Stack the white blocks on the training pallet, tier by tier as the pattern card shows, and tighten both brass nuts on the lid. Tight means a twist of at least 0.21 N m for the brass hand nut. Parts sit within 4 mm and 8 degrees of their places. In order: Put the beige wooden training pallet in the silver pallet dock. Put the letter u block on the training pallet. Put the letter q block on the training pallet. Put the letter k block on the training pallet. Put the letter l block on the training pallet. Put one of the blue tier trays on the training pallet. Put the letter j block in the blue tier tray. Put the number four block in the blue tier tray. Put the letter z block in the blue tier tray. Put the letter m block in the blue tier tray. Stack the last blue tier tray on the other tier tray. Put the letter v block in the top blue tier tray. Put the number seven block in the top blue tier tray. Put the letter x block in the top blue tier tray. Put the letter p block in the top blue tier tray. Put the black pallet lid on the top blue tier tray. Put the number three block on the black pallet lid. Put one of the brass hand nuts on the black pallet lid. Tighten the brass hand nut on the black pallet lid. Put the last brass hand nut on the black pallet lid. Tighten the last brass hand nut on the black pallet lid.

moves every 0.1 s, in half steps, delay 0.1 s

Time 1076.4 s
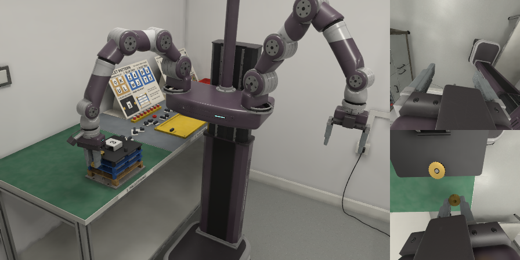C526 R406674523499600499596500471019e435561553 L625629490500600500412500548094e590524528

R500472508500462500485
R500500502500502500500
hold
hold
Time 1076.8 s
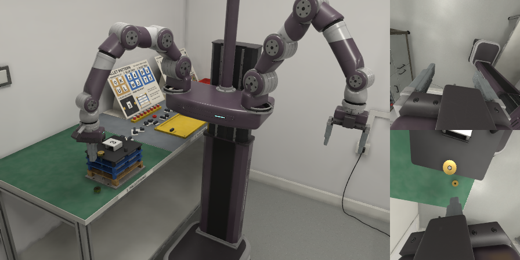C526 R406670523500600499599500488000e436558555 L625629490500600500412500548094e590524528

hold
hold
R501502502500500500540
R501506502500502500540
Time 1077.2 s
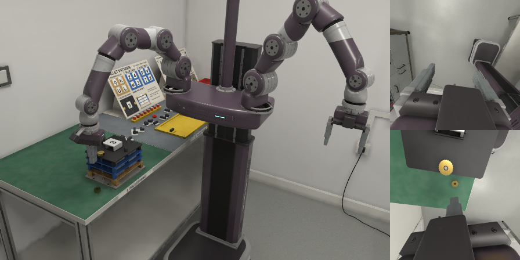C526 R406671523500600500599500484000e435558554 L625629490500600500412500548094e590524528

R500514502500508500533
R500520502498514500500
R500526502498522500500
R500528502500526500500
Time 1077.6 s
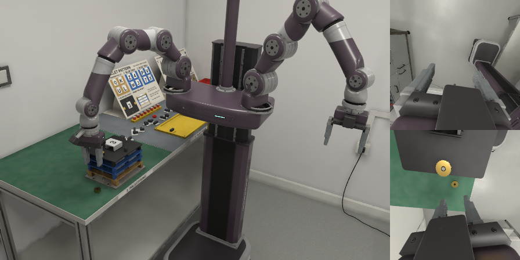C526 R406674523500600500598500479042e435561553 L625629490500600500412500548094e590524528

R500534502500530500500
R501540502500532502500
R501548502500522502500
R500554500500510500500
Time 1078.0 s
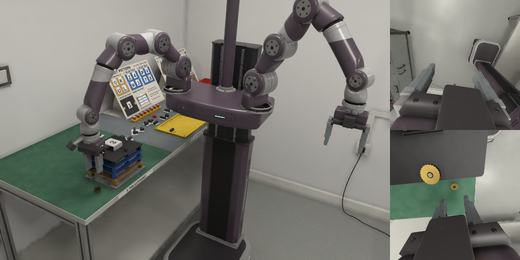C526 R406682523500600500591500458042e433567551 L625629490500600500412500548094e590524528

R500556502
R499556504
R501546504
R501536504
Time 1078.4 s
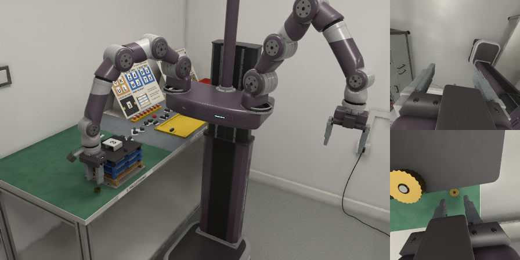C526 R406696523501600500589500454042e430579549 L625629490500600500412500548094e590524528

R501524502
R501518502
R500510502
R500506502
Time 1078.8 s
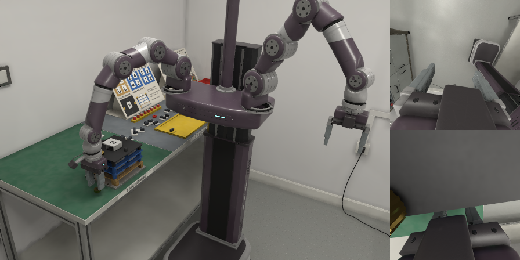C526 R407700523500600500589500454042e430582548 L625629490500600500412500548094e590524528

hold
hold
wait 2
R499500504
R501504504
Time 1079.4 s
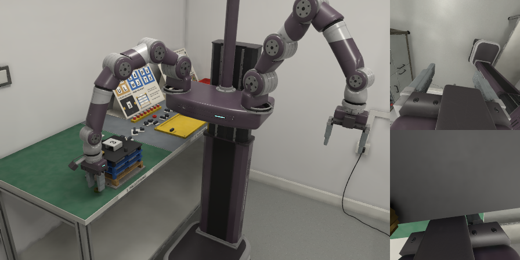C526 R407701523500600500589500454042e430583548 L625629490500600500412500548094e590524528

R501506504
R501508504
R501508504
R501510504
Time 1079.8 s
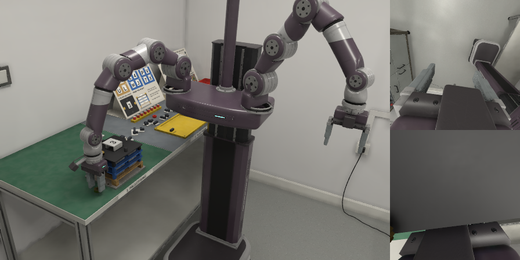C526 R407703524500600500589500454042e430584548 L625629490500600500412500548094e590524528

R499510504
R499510504
R500506502
hold
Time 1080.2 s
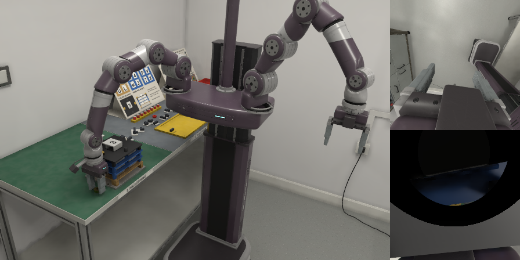C526 R407705524500600500589500454042e429587548 L625629490500600500412500548094e590524528

R500500502
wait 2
R501500502
R501502502
hold
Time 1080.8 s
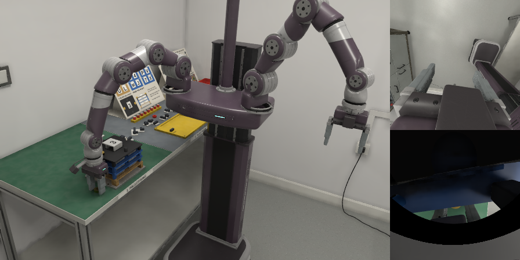C526 R407706524500600500589500454042e429587548 L625629490500600500412500548094e590524528

hold
R500498502500500502460
R501498502500500502460
R501498502500500500473
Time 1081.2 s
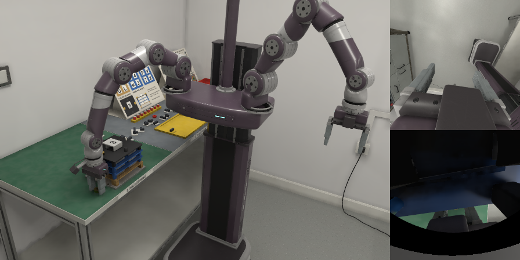C526 R407706524499600500589500454027e430587548 L625629490500600500412500548094e590524528

hold
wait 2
R500498500
R500496500
R500492502
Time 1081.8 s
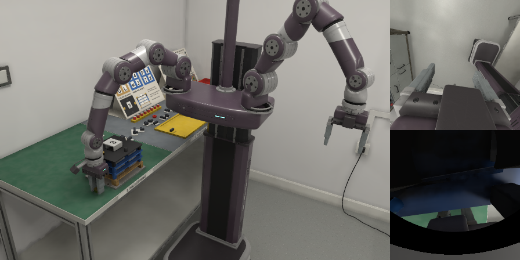C526 R407706524500600500589500454027e430587548 L625629490500600500412500548094e590524528

R500490502
R498488500
R498486500
R500486500
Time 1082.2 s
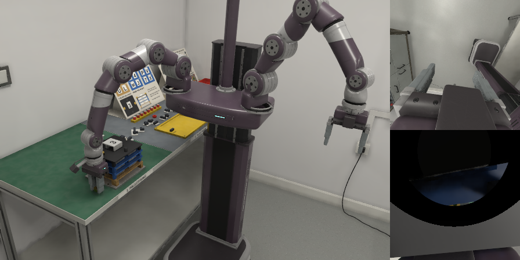C526 R407705524500600500589500454027e430586548 L625629490500600500412500548094e590524528

R500488500
R500492500
hold
R500496502
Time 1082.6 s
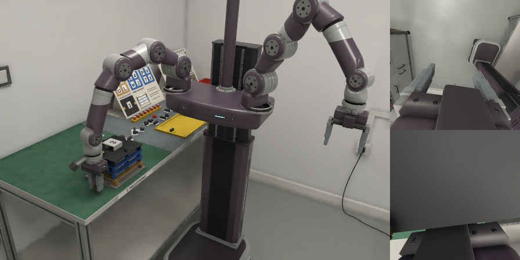C526 R407702524500600500589500454027e430584548 L625629490500600500412500548094e590524528

hold
hold
hold
R500496502
R500492502
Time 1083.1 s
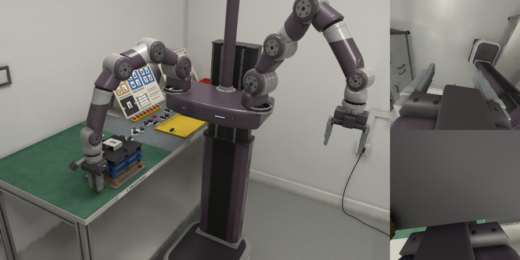C526 R407702524500600500589500454027e430584548 L625629490500600500412500548094e590524528

R500484502
R500478502
R500468502
R500460502
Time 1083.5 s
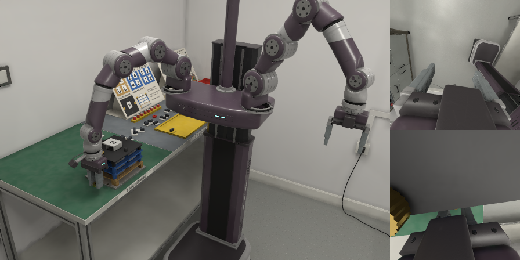C526 R406697523499600500589500454027e431579549 L625629490500600500412500548094e590524528

R500454502
R500450502
R500446502500496498500
R500444502500490498500
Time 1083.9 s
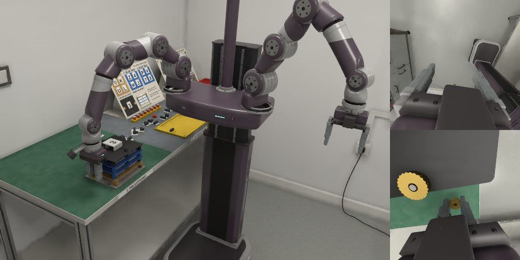C526 R406688523499600500589500454027e432573550 L625629490500600500412500548094e590524528

R500446502500480500500
R500450502500470500500
R501458502500464500500
R501466502500464500500
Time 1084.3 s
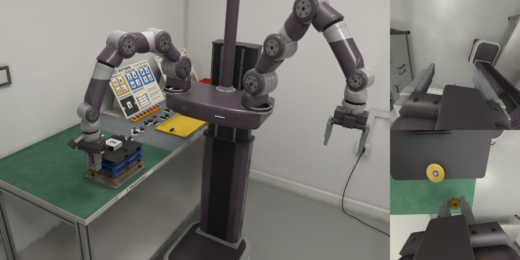C526 R406677524500600500595500470027e434564552 L625629490500600500412500548094e590524528

R500472502500464498500
R501474504500464498500
R502476509500464500500
R503476511500464500500
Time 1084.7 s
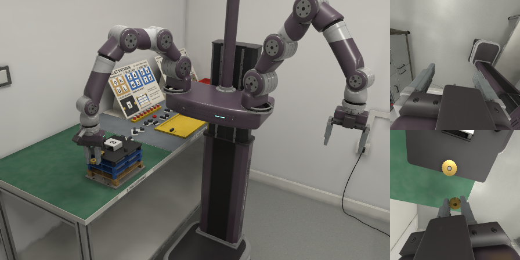C526 R407672524500600500600500497027e435559554 L625629490500600500412500548094e590524528

R503478513500466500500
R503480513500466500500
R506482516500464500500
R506482518500464500500
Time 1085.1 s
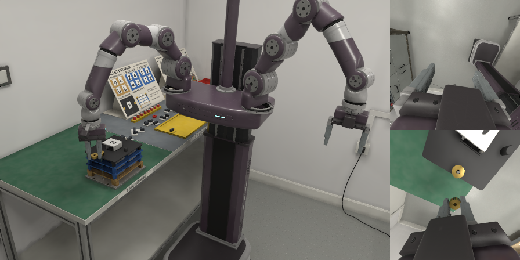C526 R407667526500600499597500524027e437555556 L625629490500600500412500548094e590524528

R505484520500464500500
R507486520500464500500
R509488521502466500500
R507490522502466500500
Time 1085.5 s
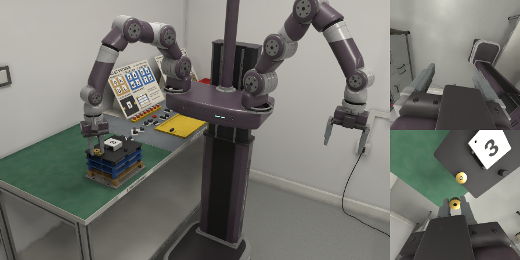C526 R409664530499600499587501549027e438551559 L625629490500600500412500548094e590524528

R507492522500464498500
R507492522500464498500
R506492524500466500500
R508494525500464500500
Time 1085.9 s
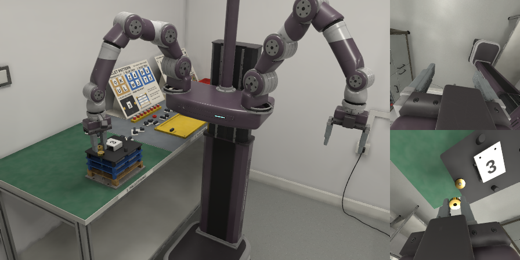C526 R410663534500600500571500570027e439548561 L625629490500600500412500548094e590524528

R510496525500464500500
R509496523500464500500
R509498523500466500500
R506498524500466500500
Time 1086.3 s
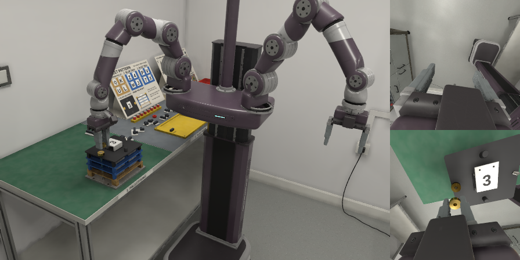C526 R412662539500600499550501587027e440546564 L625629490500600500412500548094e590524528

R508498525500464500500
R508496525502464500500
R508498525502464500500
R506498524500466500500
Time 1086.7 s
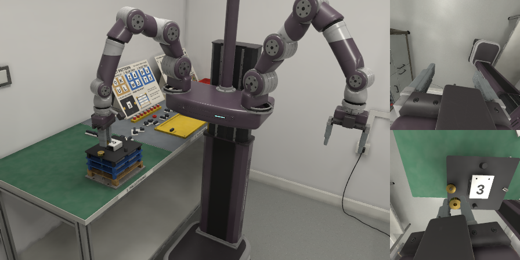C526 R414662544499600500525500597027e441544567 L625629490500600500412500548094e590524528

R506498524500466500500
R507498522500464500500
R509498523500464500500
R508498525500464500500
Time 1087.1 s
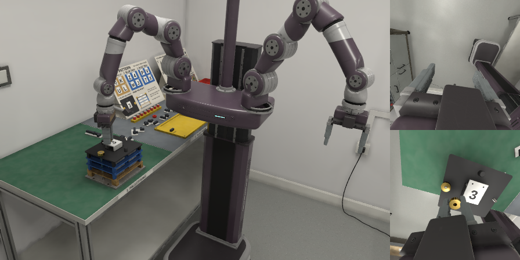C526 R416662548499600499498501600027e441543569 L625629490500600500412500548094e590524528

R508500525502466500500
R507500522502466499500
R509500523500464498500
R509498523500464500500
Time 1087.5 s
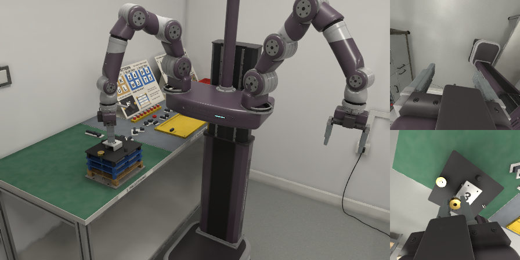C526 R417662553500600500472500596027e442542571 L625629490500600500412500548094e590524528

R506498524500464500500
R506498524500464500500
R509498523500464500500
R509498523500466500500
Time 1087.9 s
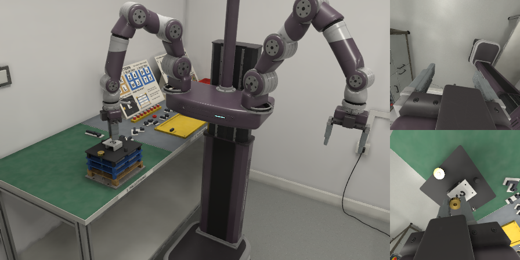C526 R419662558500600499447501585027e442541574 L625629490500600500412500548094e590524528

R506500524500466500500
R508500525502464500500
R507498522502464500500
R508498525500464500500
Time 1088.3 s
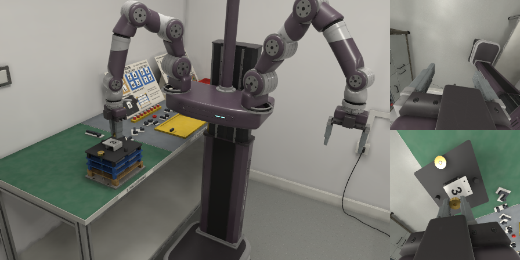C526 R421662562500600500426500568027e443540576 L625629491500600500412500548094e590524528

R510500527500464500500
R509500529500466500500
R510500533500466500500
R513500538500466500500
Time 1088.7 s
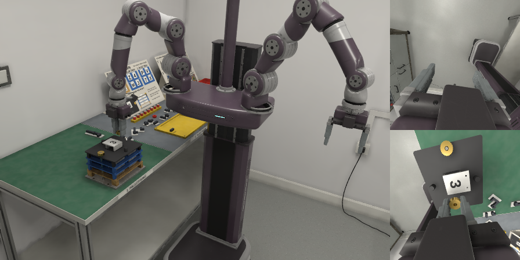C526 R424662569500600499410500543027e443539580 L625629491500600500412500548094e590524528

R514504543500470500500
R518512544502476500500
R513518532
R507522520500496500500
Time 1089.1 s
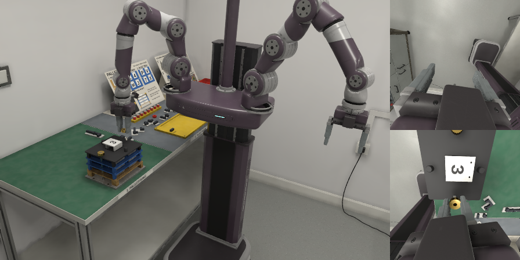C526 R427664577500600500404500527027e443539584 L625629491500600500412500548094e590524528

R502520509
R499514504
R500508502
R500504502
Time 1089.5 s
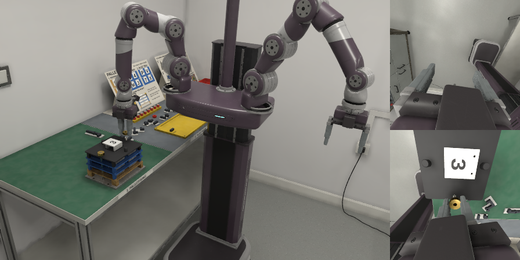C526 R427668578500600499404500526027e440542584 L625629491500600500412500548094e590524528

hold
hold
R500500500
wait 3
R500500500
R502502500
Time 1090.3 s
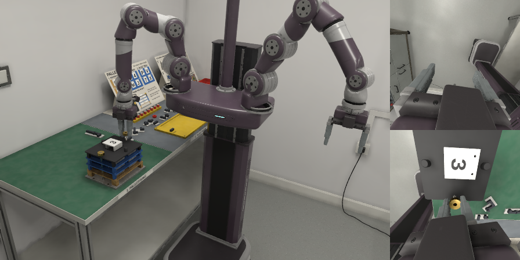C526 R427668578500600499404500527027e440542584 L625629491500600500412500548094e590524528

R502504500
R500504498
R500504500
R500506500
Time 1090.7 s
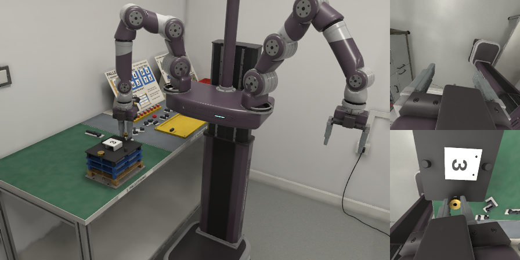C526 R427669578500600499404500526027e439543583 L625629491500600500412500548094e590524528

hold
R500502502
R500502502
hold
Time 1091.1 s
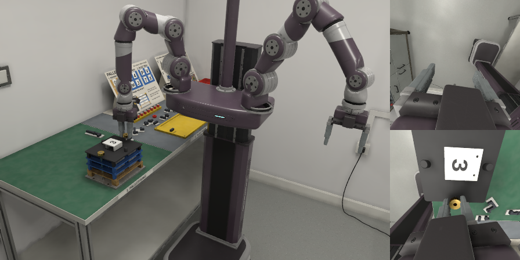C526 R427670578500600499404500527027e439544583 L625629491500600500412500548094e590524528

R500502502
hold
R500502500
hold
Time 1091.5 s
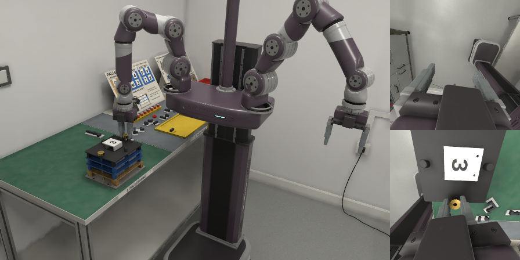C526 R427671578500600499404500526027e439545583 L625629491500600500412500548094e590524528

hold
R498500501
R498502501
R500502500
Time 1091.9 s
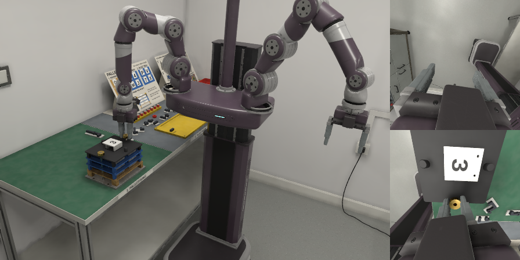C526 R427671578500600499404500526027e438545583 L625629491500600500412500548094e590524528

hold
R500500502
R500502502
hold
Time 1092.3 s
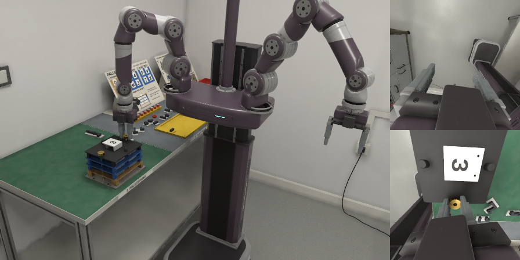C526 R427672578500600499404500527027e438546583 L625629491500600500412500548094e590524528

R500502500
hold
R500502500
hold
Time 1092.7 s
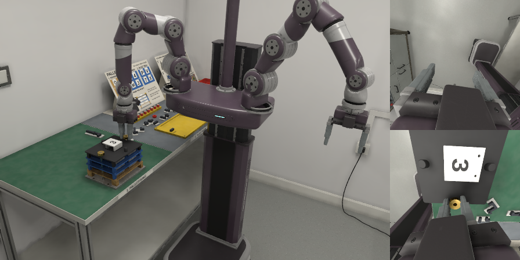C526 R428672578500600499404500527027e438546583 L625629491500600500412500548094e590524528

hold
R500500500
R500502500
hold
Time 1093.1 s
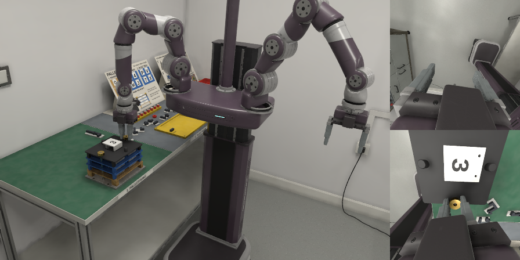C526 R427673578500600499404500527027e438547583 L625629491500600500412500548094e590524528

hold
hold
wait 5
R500500500500510500500
R500500500500522500500
